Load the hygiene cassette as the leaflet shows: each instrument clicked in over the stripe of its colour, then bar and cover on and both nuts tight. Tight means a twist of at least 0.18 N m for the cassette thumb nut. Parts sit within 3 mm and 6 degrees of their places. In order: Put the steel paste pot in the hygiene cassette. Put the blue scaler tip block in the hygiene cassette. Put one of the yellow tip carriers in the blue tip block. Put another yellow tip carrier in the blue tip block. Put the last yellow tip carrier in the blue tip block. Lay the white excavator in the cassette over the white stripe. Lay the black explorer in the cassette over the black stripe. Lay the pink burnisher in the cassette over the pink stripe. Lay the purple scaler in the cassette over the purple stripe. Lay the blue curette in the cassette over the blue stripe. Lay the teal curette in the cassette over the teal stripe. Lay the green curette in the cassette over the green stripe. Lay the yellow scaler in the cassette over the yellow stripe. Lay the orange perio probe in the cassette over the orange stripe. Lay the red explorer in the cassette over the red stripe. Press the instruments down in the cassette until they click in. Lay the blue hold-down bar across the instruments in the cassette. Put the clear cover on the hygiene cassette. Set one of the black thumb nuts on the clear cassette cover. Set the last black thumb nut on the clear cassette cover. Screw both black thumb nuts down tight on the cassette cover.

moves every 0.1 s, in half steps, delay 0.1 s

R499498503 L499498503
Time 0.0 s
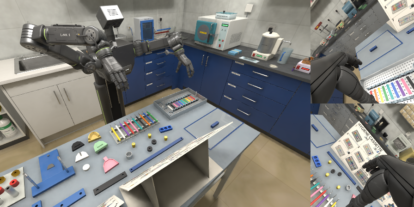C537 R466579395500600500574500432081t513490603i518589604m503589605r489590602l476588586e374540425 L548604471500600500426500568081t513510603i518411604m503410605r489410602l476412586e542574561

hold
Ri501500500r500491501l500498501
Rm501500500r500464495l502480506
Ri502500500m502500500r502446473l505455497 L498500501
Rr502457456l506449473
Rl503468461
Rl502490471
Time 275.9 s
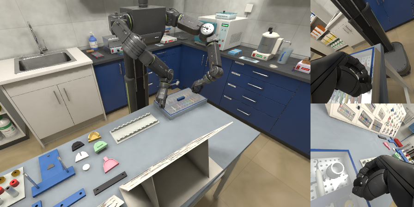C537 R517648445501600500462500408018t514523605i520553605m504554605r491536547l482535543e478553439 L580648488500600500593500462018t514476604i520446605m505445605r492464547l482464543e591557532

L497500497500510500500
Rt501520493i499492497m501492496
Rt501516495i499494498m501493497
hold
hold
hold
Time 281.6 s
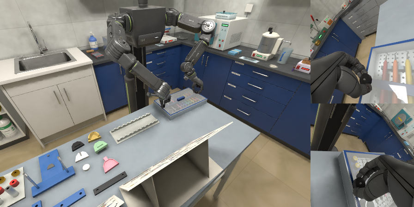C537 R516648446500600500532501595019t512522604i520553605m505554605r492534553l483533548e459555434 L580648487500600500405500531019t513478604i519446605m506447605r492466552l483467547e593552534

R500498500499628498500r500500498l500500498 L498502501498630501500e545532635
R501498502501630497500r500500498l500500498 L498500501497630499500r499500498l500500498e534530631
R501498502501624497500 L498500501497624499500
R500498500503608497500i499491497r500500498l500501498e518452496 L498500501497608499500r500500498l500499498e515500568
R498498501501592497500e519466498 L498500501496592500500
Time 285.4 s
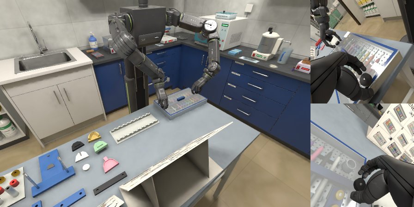C537 R517647446499600501544502410039t513513605i520565605m505565606r491534553l482533548e464550434 L580648487501600501590498543039t512487604i520435605m506435605r492466553l482467548e599553548

R494496501498374496500l500500501 L499494503497374503500l500500501
R496496500498388496500 L501494502496388502500l500500501e501454487
R496498502501388497500 L502496504496388502500
R496498502501378497500l500500501 L504500505500378500500e500504500
R495498502502364499500 L504502509502366499500e502540519
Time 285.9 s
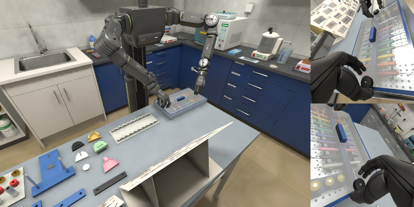C537 R517647446500600500598500482039t513513605i520565605m505565606r491534555l482533549e449546431 L579647486499600499520501598039t512487604i520435605m506435605r492466555l482467550e602544550

R494496501500356500500 L505502511504358498500
R494496501500352500500e548500505 L503502516506354499500
R493496499501350502500e541528508 L501500513504352500500
R492498497501360502500e535554511 L498500510502360499500
R489500494500376504500e534560513 L494498507501378497500
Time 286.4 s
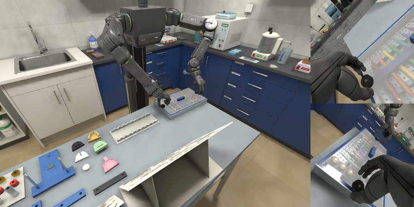C537 R517647447502600500578499563039t513513605i520565605m505565606r491534555l482533550e454545432 L581647487499600500439499579039t512487604i520435605m506435605r492466555l482467550e601552551

R489500494500408504500e525552513 L493498505501408497500
R492498497499444503500 L495498502501444497500
R496498500
hold
hold
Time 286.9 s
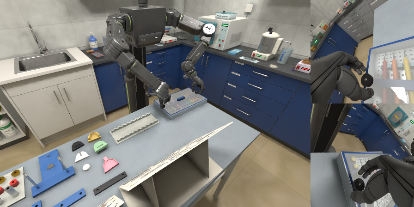C537 R516647446500600500529500596040t513513605i520565605m505565606r491534555l482533550e458553433 L580647487500600500405500531039t512487604i520435605m506435605r492466555l482467550e596560543

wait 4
R500498504
hold
hold
hold
R498500501t500503500i500497500m500496500 Lt500497500i500503500m500503500
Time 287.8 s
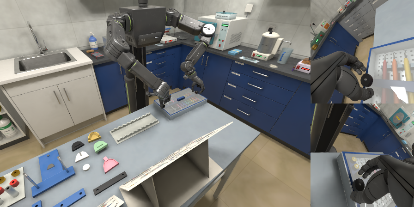C537 R516647446500600500528500596040t513513605i520565605m505565606r491534555l482533550e459553433 L580647487500600500405500531039t512487604i520435605m506435605r492466555l482467550e596560543

Rt500505500i500495500m500494500 Lt500495500i500505500m500506500
Rt500505500i500495500 L497500503i500505500
R498500501t500505500i500495500m500494500 Lt500496500i500505500m500506500
R498502501t500504500i500495500m500494500 L497502503t500496500i500505500m500506500
Rt500504500i500495500m500494500 L499502503t500496500i500505500m500506500
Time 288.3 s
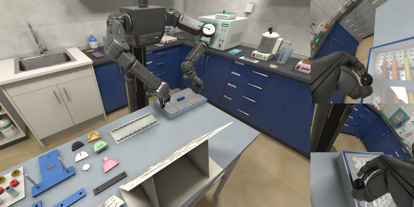C537 R516647446500600500528500596027t513519605i520558605m505558606r491534555l482533550e459554433 L580647488500600500405500531027t512482604i520441605m506442606r492466555l482467550e596560543

R498502501t500505500i500495500m500494500 L499502503t500496500i500505500m500506500
R500504500498502501500t499502500i500494500m500499500 L499502503t500496500i500506500m500501500
R500502500498506501500t499500500i500494500 L499502503500504500500t501495499i500503499m499503498
R499502503500514500500t499502500i500498500m500497499 L499502503500514500500t501487497i499506498m499507497r500500498l501500498
R499502503500532500500t500511497i499496498m500493497r500500499l501500499 L498502501500534500500t502479493i498510496m499511495
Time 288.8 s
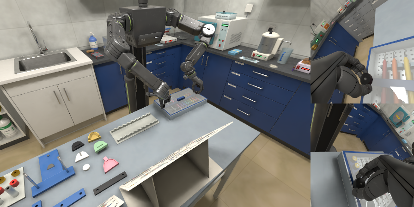C537 R516648446500600500531500595021t513520605i521552606m505555606r491534555l482533550e458554433 L580648488500600500405500532020t513478604i520445606m505446605r492466555l482467550e596560544

R499502503500554500500t502520494i498493497m500489496r500500497l501500498 L500500500500556500500t502479493i498511496r500500497
R500500500500578500500t503525491i498490496m499487494 L500500500498582501500t502479493i498512496m500511496l501500498e523484551
R500500500500600500500m499487495l501500498 L500500500498604501500r500500498e527490576
R501500502500614500500r500500498l500500498 L500500500498618501500r500500498l500500498e526494589
R501498502499620498500r500500498 L500500500500624500500r500500498l500500498
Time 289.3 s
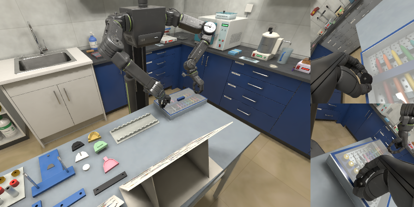C537 R516648446499600500568501574017t513523604i520551605m505554605r492534553l483533548e452552432 L580648488500600500429500570018t513477604i519446605m505448605r492466552l483467547e599558550

R503498501501614497500r500500498l500500498 L497500499497620499500
R502498499501606497500e519462498 L497500499498612501500r500500498l500500498e511456510
R501498497501604497500t506524492r500500498l500501498e515482500 L497500499498610501500
R501498497500610500500e494510501 L497500499500614500500
R499500498498616501500e469546503 L496500502500620500500
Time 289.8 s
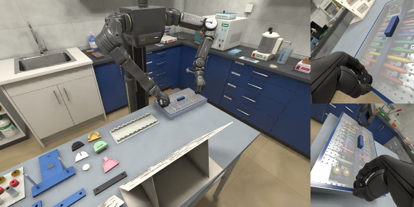C537 R517648446501600501600499508017t512521605i520549605m505553606r492534550l482534545e451544431 L580648487500600500499500600018t512478604i519446605m505448605r492467549l482467544e603552558

R499500498499620503500i499493497m499489495r500501498l500501498e456578509 L496498502500626500500t502478492r500499499l500499499
R497500499499622503500e455602518 L496498502501628502500e478482426
R495500498499624503500 L496498502501630502500e478508440
R494500496499624503500t509525491i498495498r500501499 L496498502502630499500e477536449
R494500496501624502500e545566522 L495500504504628498500i500510497m499508496r500499499l500499500e474554457
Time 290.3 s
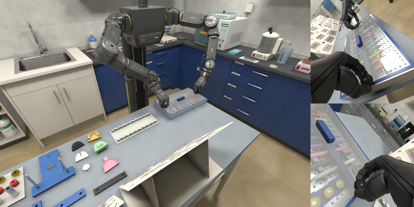C537 R518648446501600500575500434017t507522604i520548604m505555606r492535547l482535543e445557433 L580648487499600498574502567018t513478604i519447605m505449605r492466548l482466543e600545547

R494500496500618500500t513525492m499485494e565544519 L495500504503622497500e472562458
R495500498500604500500t516525492r500501500e602496512 L496500506504606498500t497477492m500507497e471560458
R493500499498582501500e610464506 L496500506504582498500e473550468
R492500497498552501500t520525491m499486494 L496500506502552499500t494479493i499513496r499499500
Rt511523491
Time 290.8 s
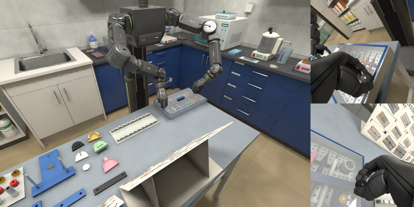C537 R518648446501600501513500401008t518529603i519545603m505555606r492536547l482535543e462561436 L580648486499600500600501498017t518476604i520443606m505450605r492465547l482465543e595555539

Rt501516493i499496499m499481492 Lt492481493i498515495
Rt493506498i499495499m500490496
Rt492504499
Rt493505499i499493498m501493498
Rt494506498i499492497m500493497 Lt492480493
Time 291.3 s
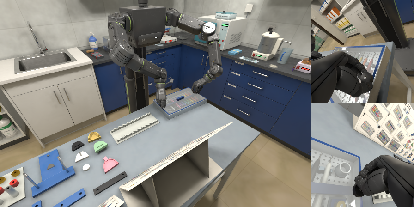C537 R517648445501600500507500400000t521541599i518546604m504545603r492536547l482535543e463560436 L580648487499600500600501494017t516476604i519444605m505449605r491464547l482465543e595556538

Ri499490497m500492497 L499500503499504498500
Rt494507497i499489496 L499500503499520498500
Rm500492496 L499500503499538498500t491480492m500507497
L500500504500550500500
Rm499492496 L500500504502550499500
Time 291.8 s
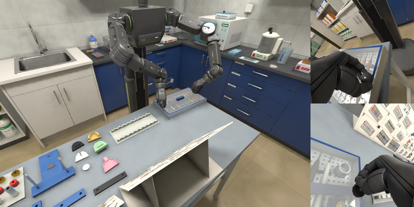C537 R517648445501600500507500400000t521542599i519547605m505544604r492536547l482535543e463559436 L579648487500600500598500482017t515476604i519444605m505449605r491464547l482465543e594557537

L500500504502536499500
hold
Rm500492496 L500500504499510498500t491480492
Rt495508497
hold
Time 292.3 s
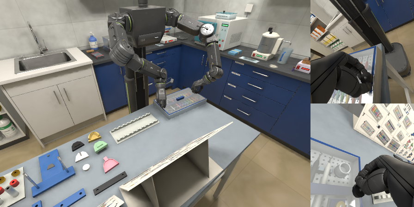C537 R517648444501600500507500400000t520542599i519547605m504544604r492536547l482535543e463559436 L579648487500600500593500464017t514476604i519444605m505449605r491464547l482465543e591558532

Ri498488495
L500500504500506500500
Rt495508496m500491496 L500500504500522500500
L500500504500538500500
Ri498487495 L500500504499552498500
L500500504499552498500
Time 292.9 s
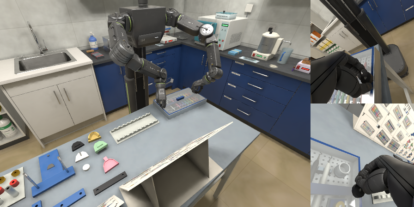C537 R517648444501600500507500400000t520542600i519547605m507543604r492536547l482535543e463559436 L579648487500600500589501454017t514476604i519443606m505450605r491464547l482465543e590558531

Rt495509496 L502500505499538498500t497483494i499515495m501505498
Ri498486495 Lt510486496i499514496m500507497
Rm498494497 Lm499506497
Li499513496m499506497
Rt496510495 L504500505t510489497i499514496m500506498
